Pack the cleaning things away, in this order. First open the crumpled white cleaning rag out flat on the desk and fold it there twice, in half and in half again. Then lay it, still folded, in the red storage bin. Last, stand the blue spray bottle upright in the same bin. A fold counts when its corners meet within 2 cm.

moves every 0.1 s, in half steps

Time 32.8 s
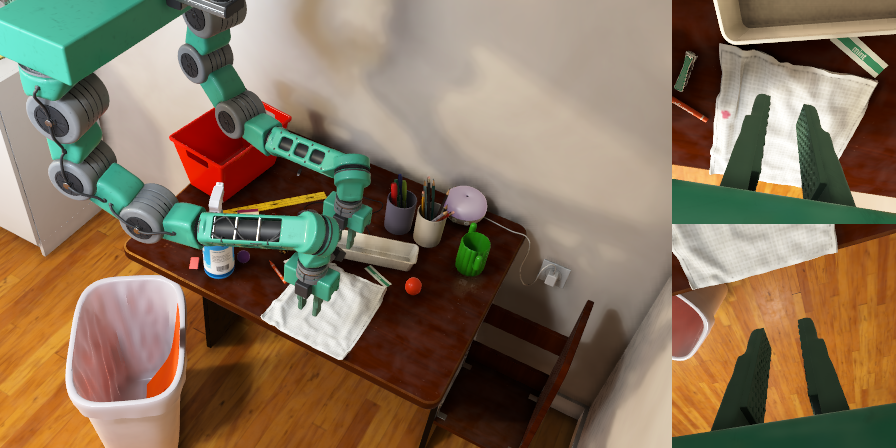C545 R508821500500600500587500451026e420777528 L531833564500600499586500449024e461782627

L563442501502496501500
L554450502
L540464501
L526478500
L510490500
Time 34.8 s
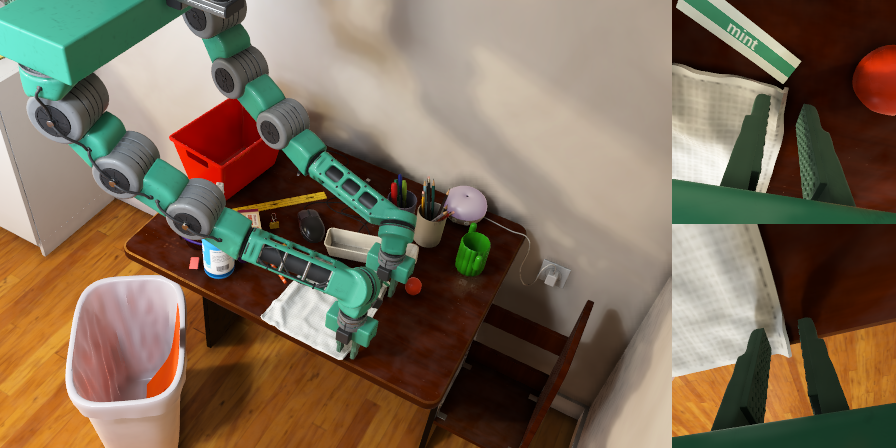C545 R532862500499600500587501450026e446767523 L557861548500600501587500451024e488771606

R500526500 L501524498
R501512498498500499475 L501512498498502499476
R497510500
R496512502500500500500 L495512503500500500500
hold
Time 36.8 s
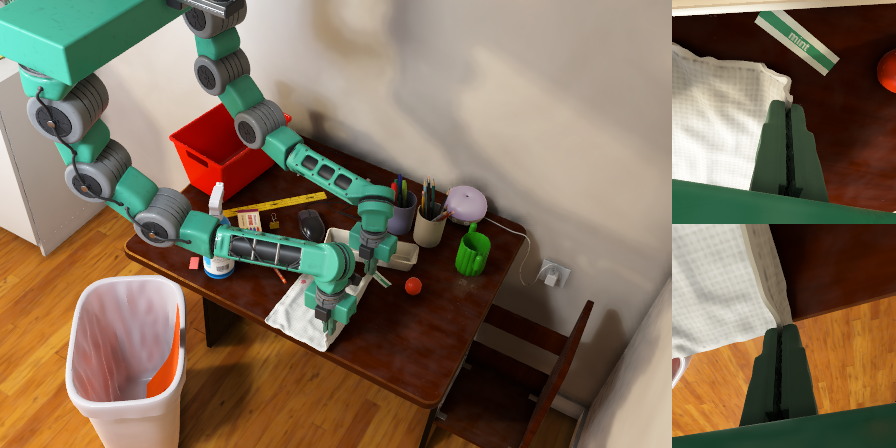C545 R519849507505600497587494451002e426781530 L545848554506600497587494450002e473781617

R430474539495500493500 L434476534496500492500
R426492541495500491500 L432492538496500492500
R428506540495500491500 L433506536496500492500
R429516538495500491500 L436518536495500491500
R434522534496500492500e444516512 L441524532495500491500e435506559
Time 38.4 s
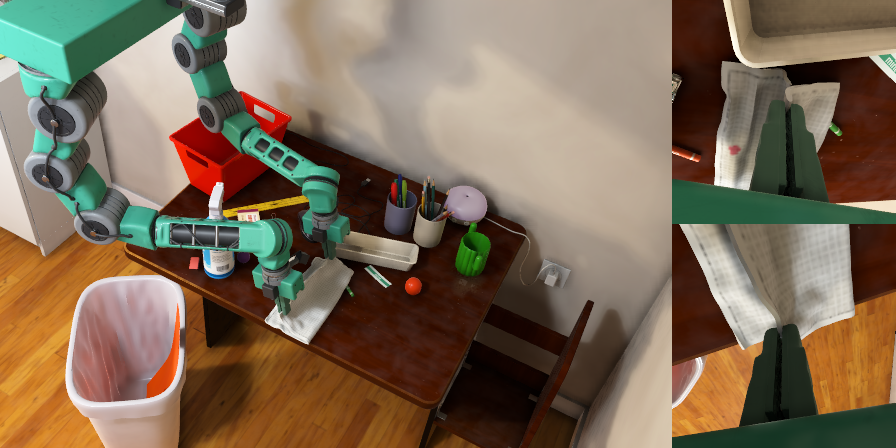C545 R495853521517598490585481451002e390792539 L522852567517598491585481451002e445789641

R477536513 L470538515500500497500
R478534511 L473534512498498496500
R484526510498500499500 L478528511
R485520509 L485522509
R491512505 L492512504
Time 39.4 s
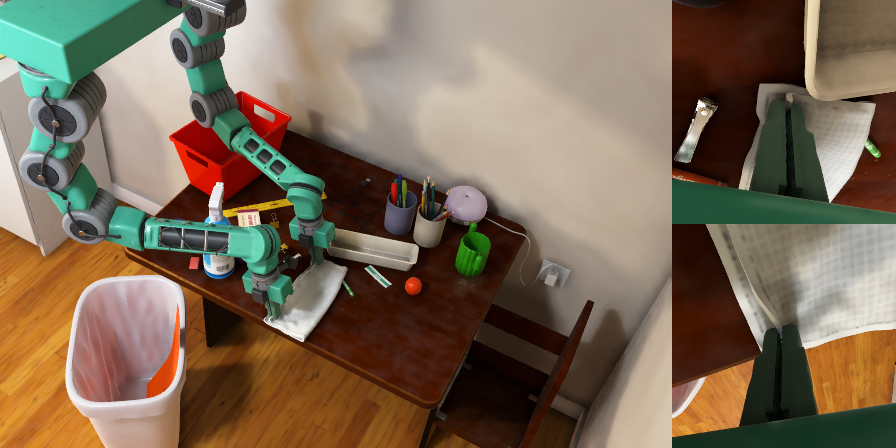C545 R489861524518598489585479452002e384793540 L515861570519598490585479452002e440790646

hold
hold
hold
hold
hold
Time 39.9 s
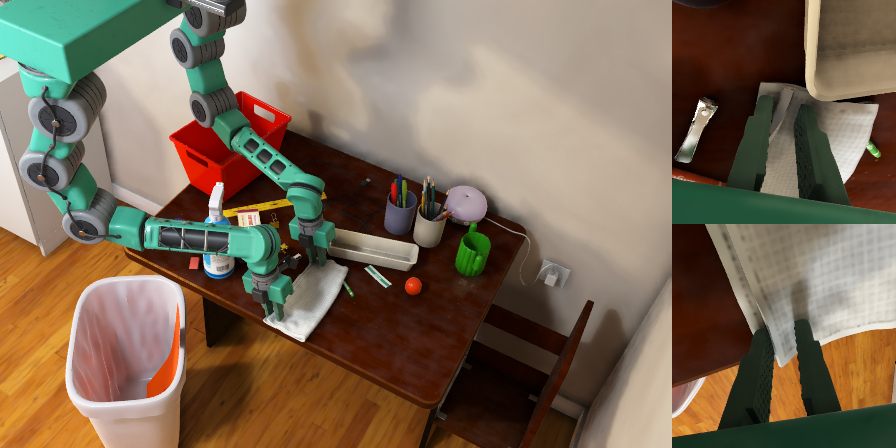C545 R489861524518598489585479452020e384793540 L515861570519598490585479452020e440790646

hold
R499498502 L500496500
R496480502 L497478500
R490458500502500501500 L494458501502504501500
R484444482503500505500 L501446493505522504500
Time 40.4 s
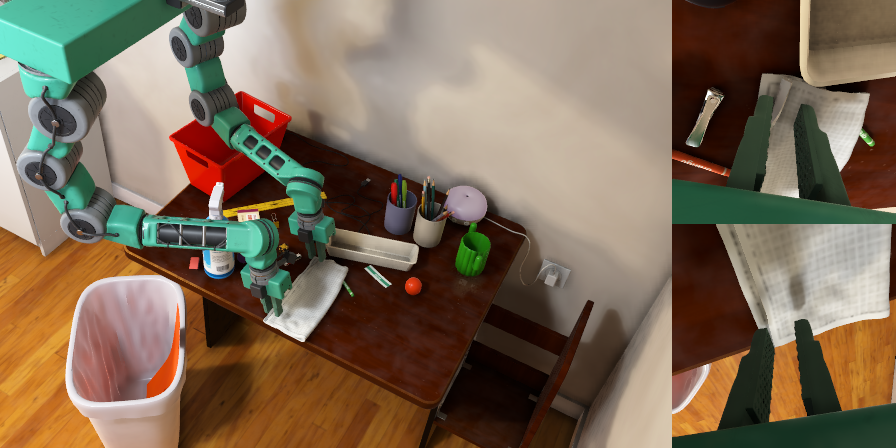C545 R487855524517598490585480452020e383792540 L514855570518598490584480449020e440789647

R476442460505500509504 L513444480509542507500
R476446440507500513500 L526448467513556513500
R472452429509498517508 L530452462514566514500
R469454424509498517500 L530456462516570512500
R464456423509500517512 L527458463514572511500
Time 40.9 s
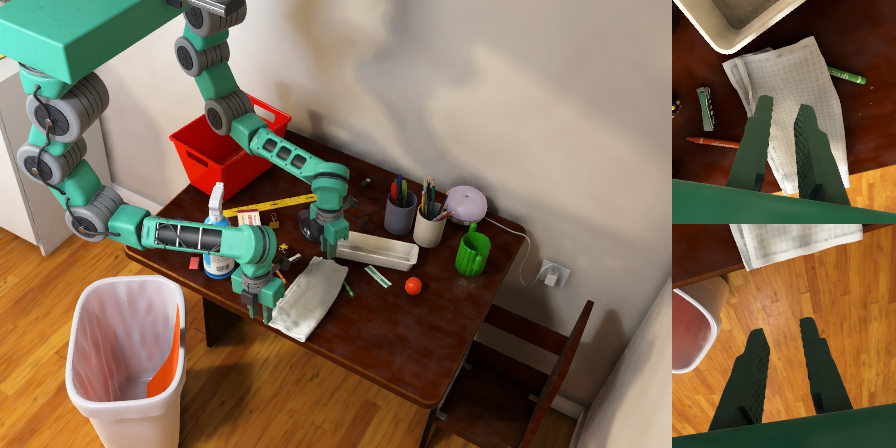C545 R480842507505600498587494451030e387790539 L521843562503600496545495411020e452786634

R463456422507500513500 L523458462509574507500
R461456420504500508512 L520458465508574503500
R457458420 L515458468504574501500
R454460420500500503513 L511458467502574501500
R457464425 L509462469500568500500
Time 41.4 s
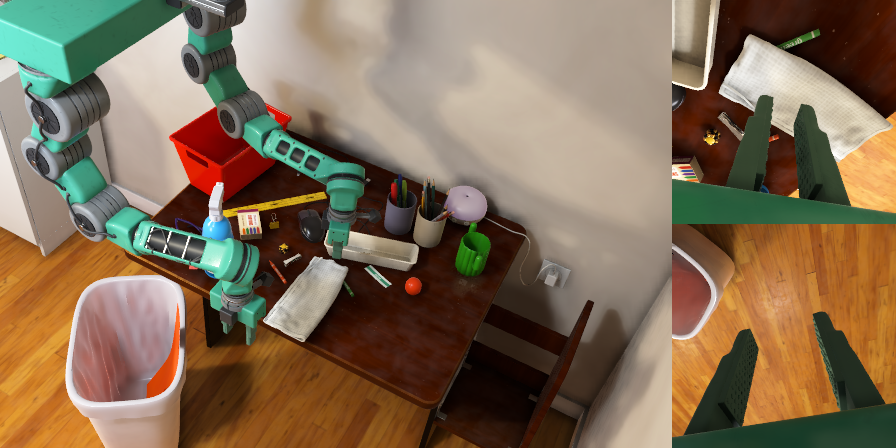C545 R469830486501600501587500451052e391787536 L525832553500600500480500402020e461779623

R463468434499500502506 L511466473500560500500
R471474449 L509474479500546500500
R482482465 L506482487500532500500
R491492483 L502492494500516500500
hold
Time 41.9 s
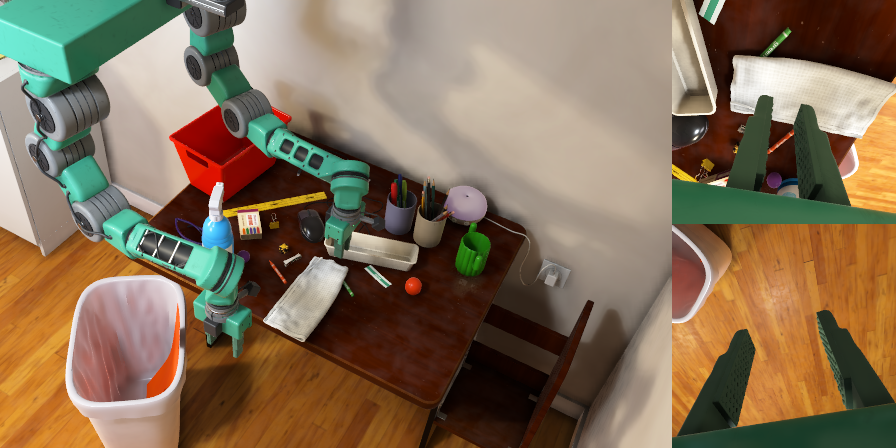C545 R463826476500600500587500451055e392785534 L527827549500600500451500413020e464775619

L500500500
R500500500
L499502502
L494520513
L489540527
L482564542
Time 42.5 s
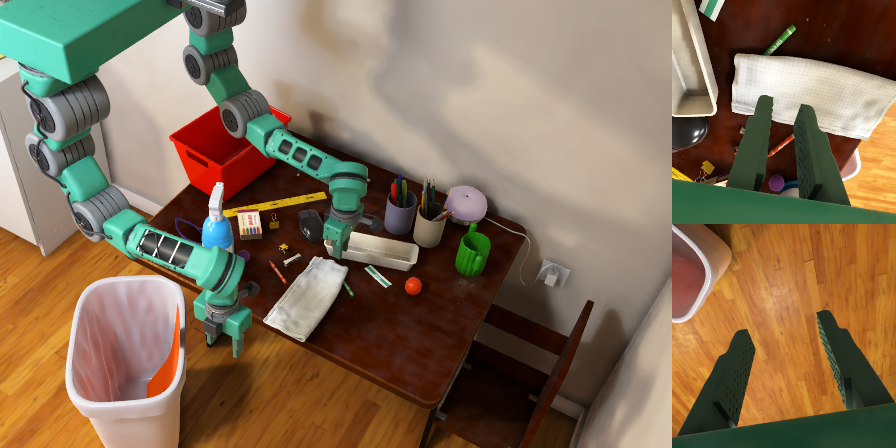C545 R464826476500600500587500451055e392785534 L526829550500600500451500413020e463777621

L480578551
L478586557
L476588555
L479578545
L485566532
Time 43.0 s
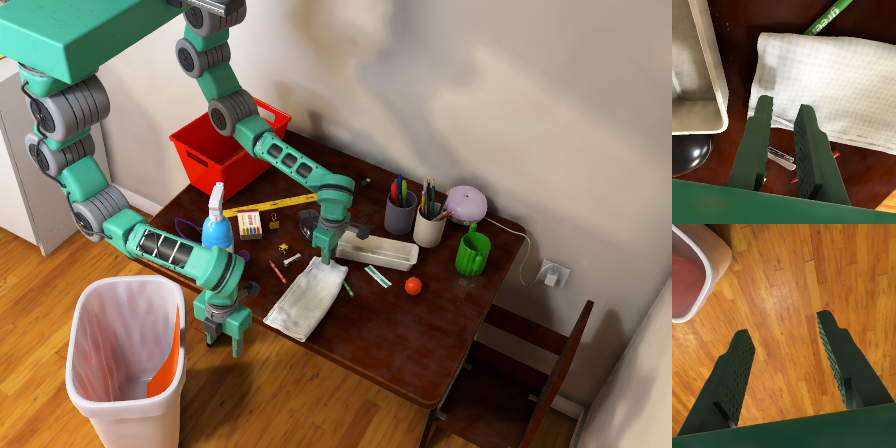C545 R463826477500600500587500451055e392785534 L520852565500600500451500413020e454784632

L488552521
L486538514
L482524513
L479510514
L476504514
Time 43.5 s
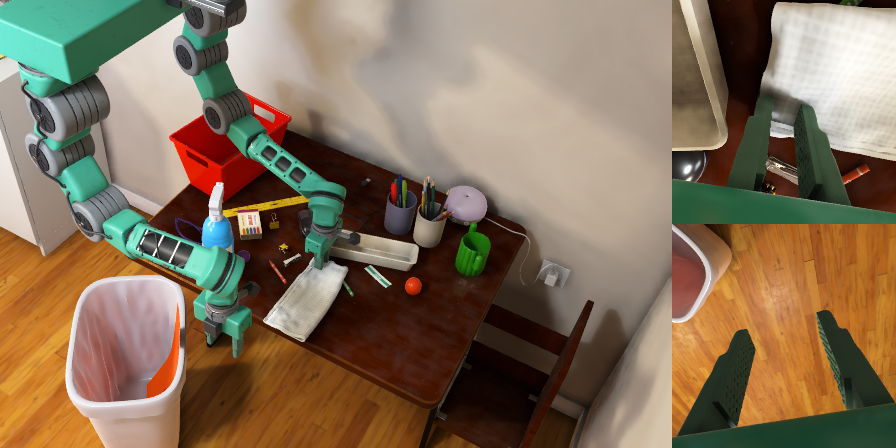C545 R463826476500600500587500451055e392785534 L516861569500600500451500413020e450786636

L477498513
L484474508
L494448498
L515436471
L535434446499500502500
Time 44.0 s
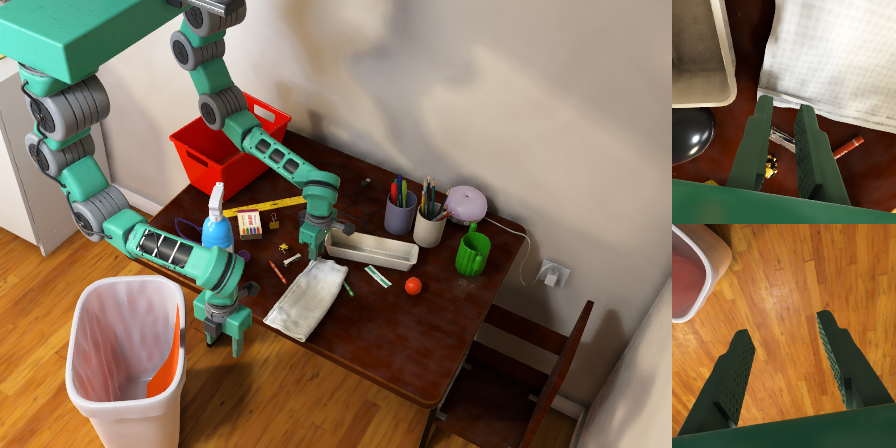C545 R463826477500600500587500451055e392785534 L513853569500600500451500413020e448785638

L545436434
L543444440
R499500502 L531458455
L521472471
L511486486
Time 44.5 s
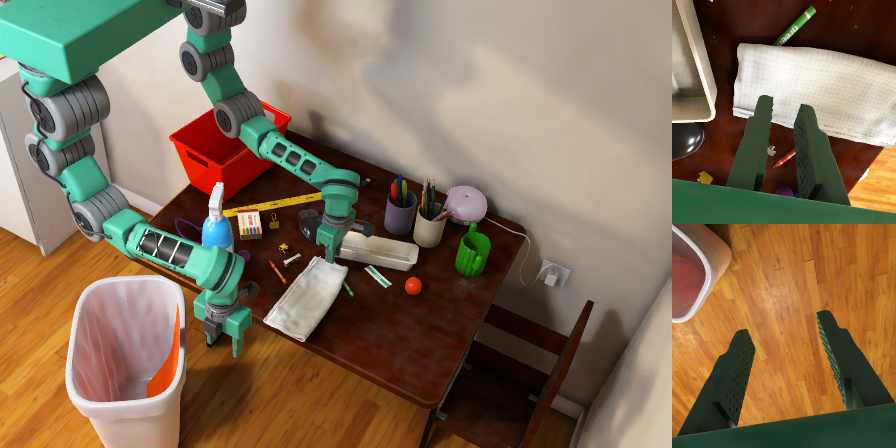C545 R463825476500600500587500451055e392785534 L523839555500600500451499413020e459781625

hold
hold
hold
L500514516500494500500
L501530534497490500503
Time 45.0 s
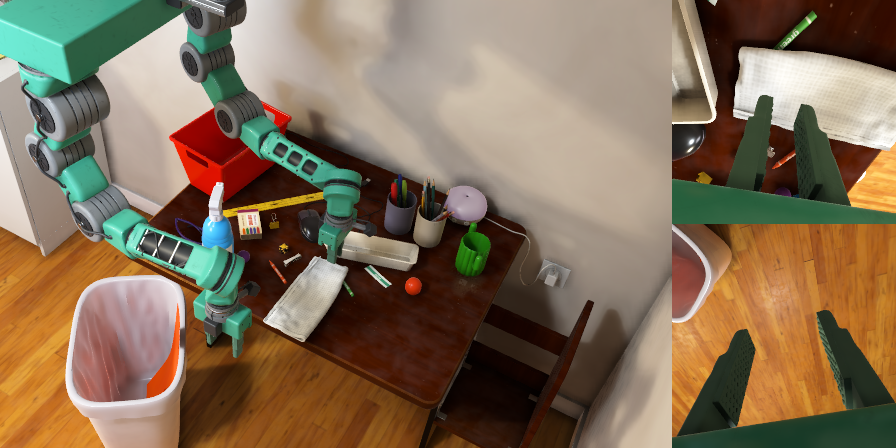C545 R463825476500600500587500451055e392785534 L523841557500600500453499412020e459781625

L500546554496486502500
L503556561496486502500
L503560548496488502500
L502558530497492500500
L502552514
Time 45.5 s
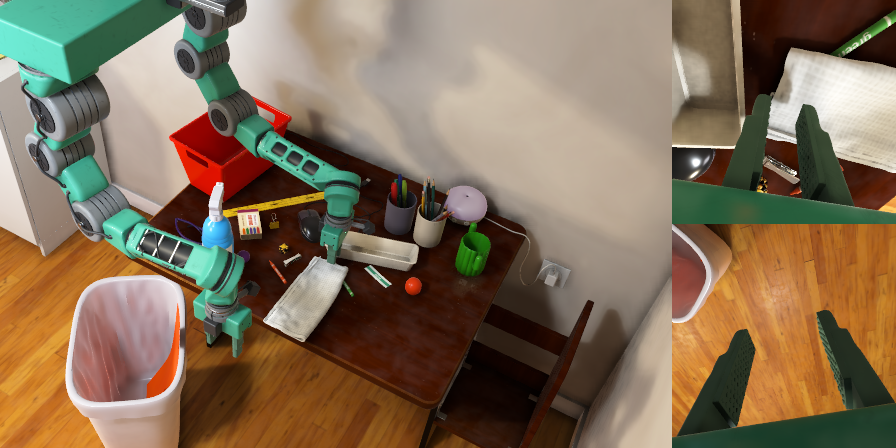C545 R463826477500600500587500451055e392785534 L524854568498600496462496408023e454785633

L501546506
L500538500
L501532498500500500491
L500522500
L500512500500500500477
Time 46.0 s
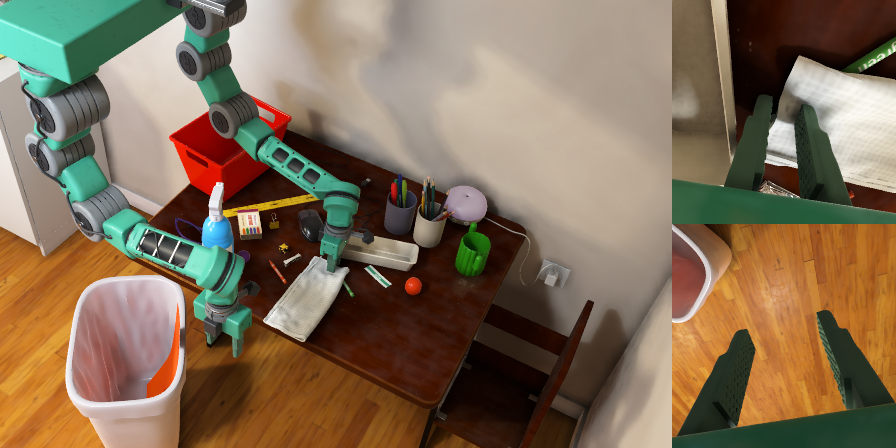C545 R463825476500600500587500451055e392785534 L524863568498600496462495408019e455787633

L498512503
hold
L498510506
hold
hold
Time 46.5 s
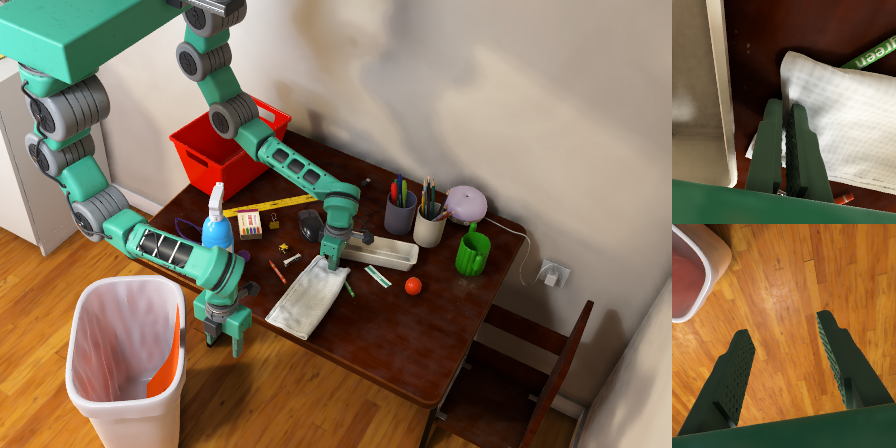C545 R463825476500600500587500451055e392785534 L524863568498600496462495408006e455787633

hold
L496508505
L493490502
L488470496503502500500
L485452480504510498500
L482448468506516499500
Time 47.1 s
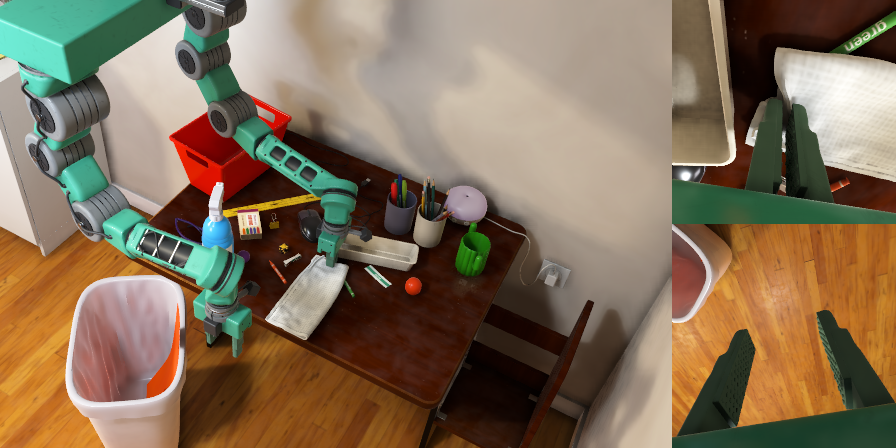C545 R463826477500600500587500451055e392785534 L523859568499600497461497408006e454786633

L484456469506516499500
L487470477504512498500
L492484488
hold
L500500500
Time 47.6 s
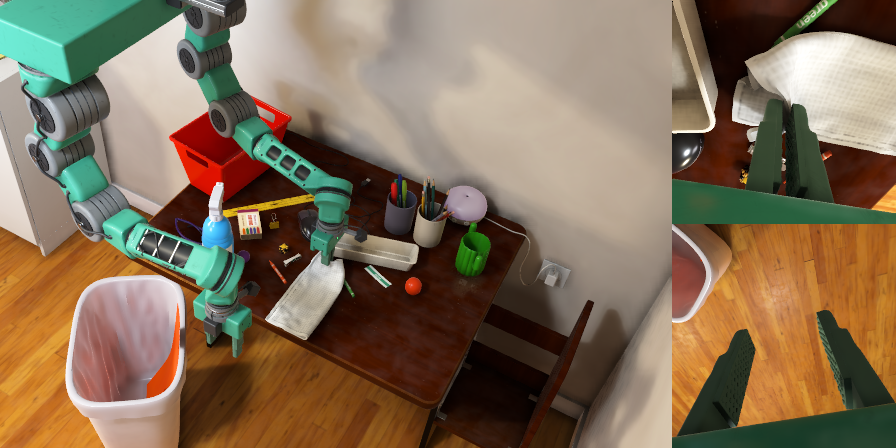C545 R463826477500600500587500451055e392785534 L519851562500600500452500412006e455785630

hold
hold
L510516513
L517532527
L519542531500502500500
L517542524
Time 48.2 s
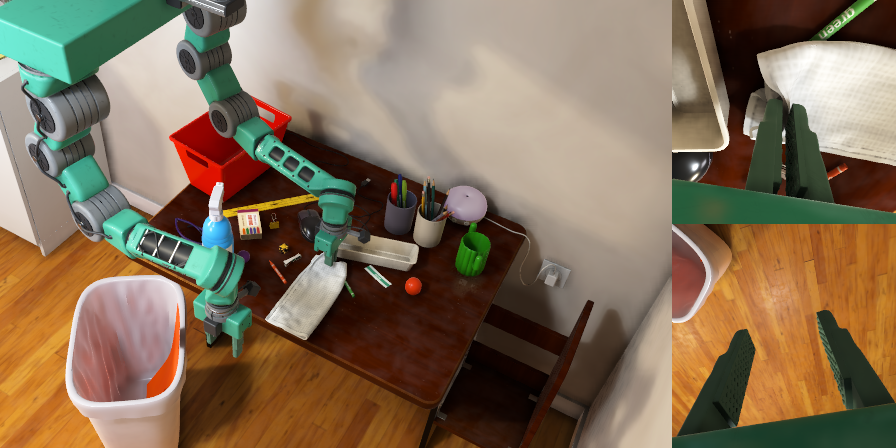C545 R463826477500600500587500451055e392785534 L522855565500600500452500412006e455786631

L510540516
L505530507
L500518497
L495508491
L493504487
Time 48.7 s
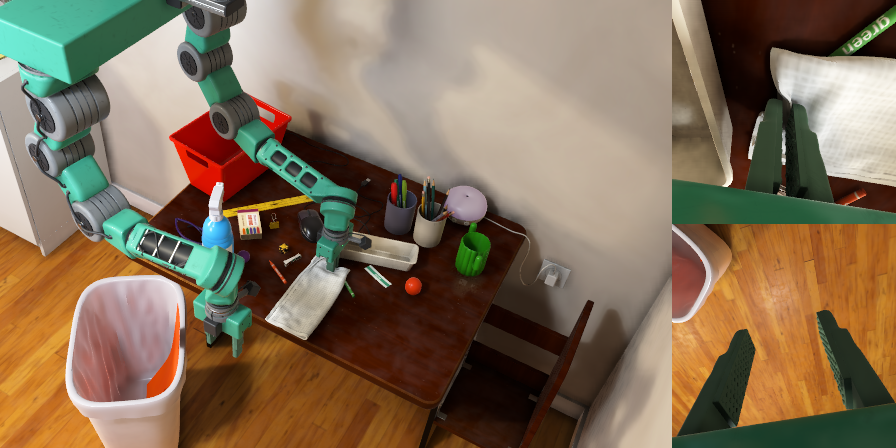C545 R463825477500600500587500451055e392785534 L523863567500600500451500413006e455787631

L491502485
L492494488
L493488492499500502514
L498490496
hold
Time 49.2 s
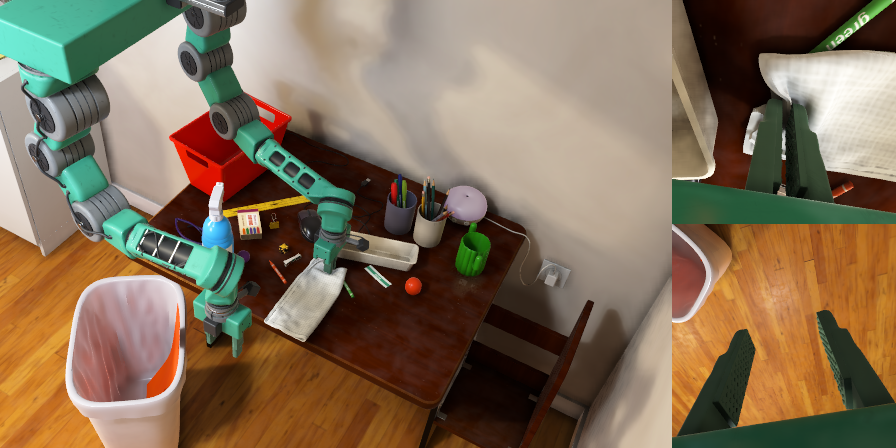C545 R463826477500600500587500451055e392785534 L522861564500600500451500413006e455786631

hold
hold
hold
hold
hold
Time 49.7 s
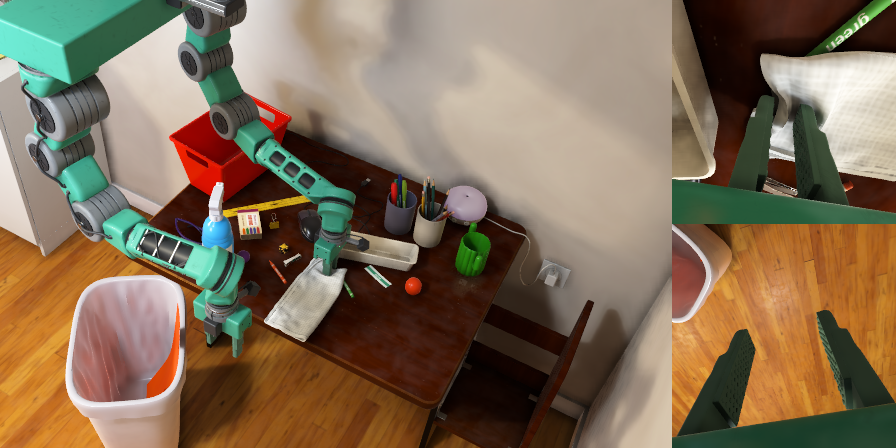C545 R463826477500600500587500451055e392785534 L522861564500600500451500413019e455786631

hold
hold
L500496500
L500482500
L500464497500500500504
L499450489
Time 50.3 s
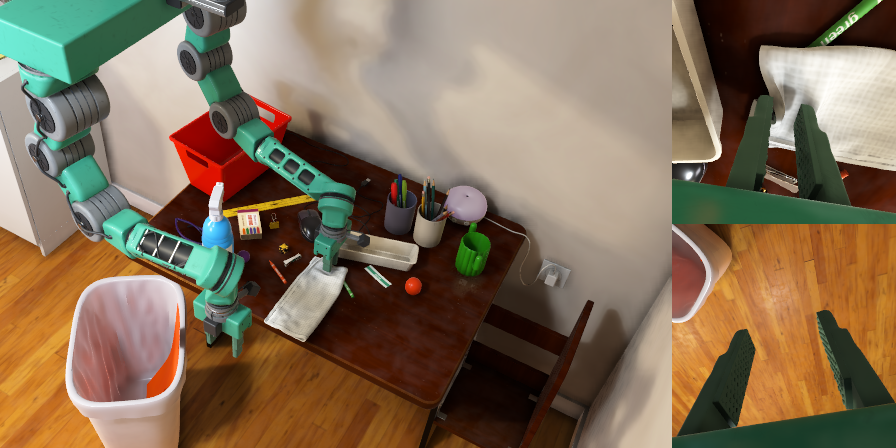C545 R463826477500600500587500451055e392785534 L522856564500600500451500413020e455786631

L496448479500500500506
L496456476
L497468482
L499484492
L500496497
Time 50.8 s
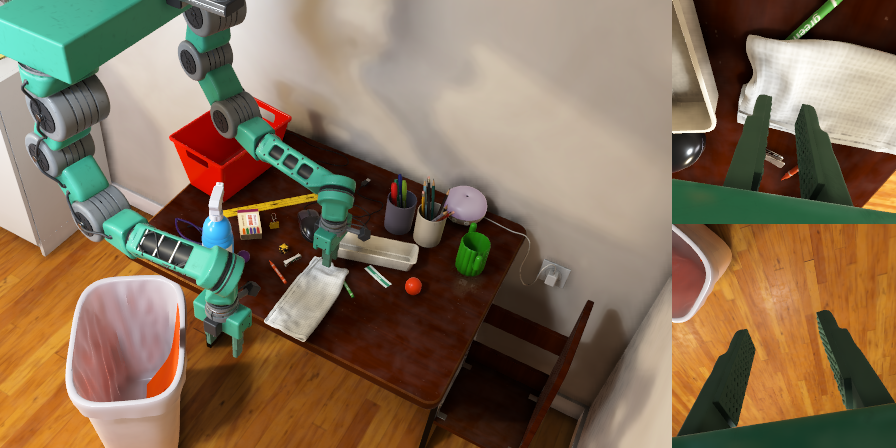C545 R463826476500600500587500451055e392785534 L521848560500600500451500413025e456784629

hold
hold
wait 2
L504510514496500502500
L510520526491500505500
L513534536489498507500
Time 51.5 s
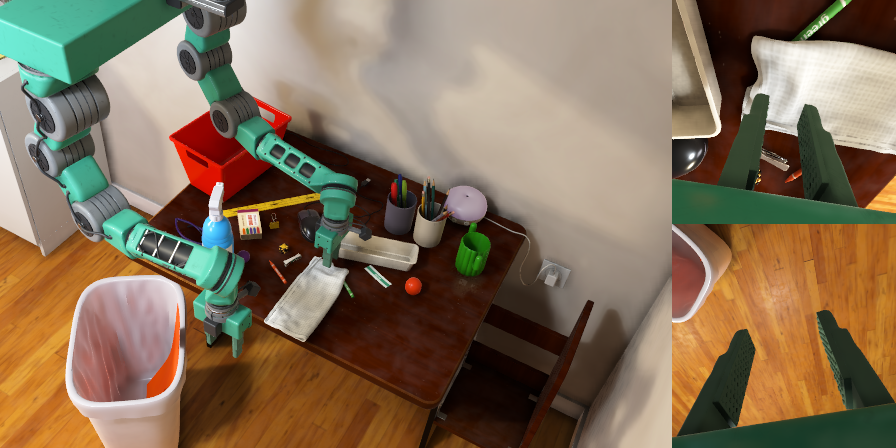C545 R463825476500600500587500451055e392785534 L522850562498600497451496413026e456785631

L513542531488498506500
L509546520
L503542510
L502536501
L500530500500500500494
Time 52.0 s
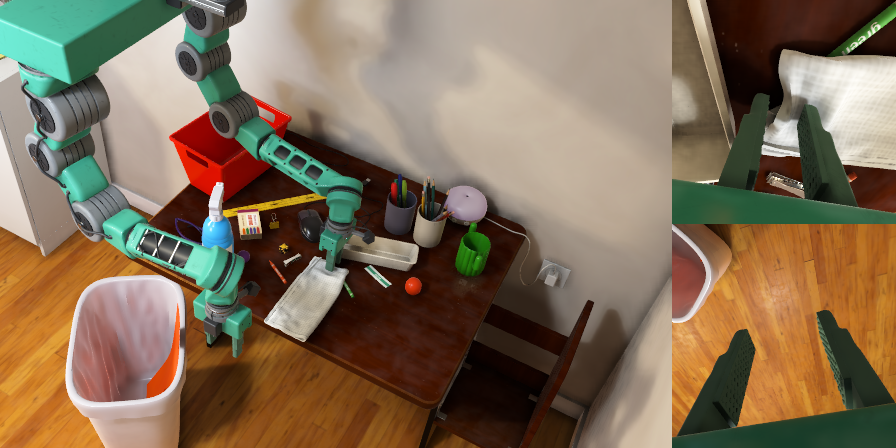C545 R463825476500600500587500451055e392785534 L524861567495600492452490413026e455787633

L500518500
L500508500500500500488
hold
L498508499500502500490
L499508502500500500491
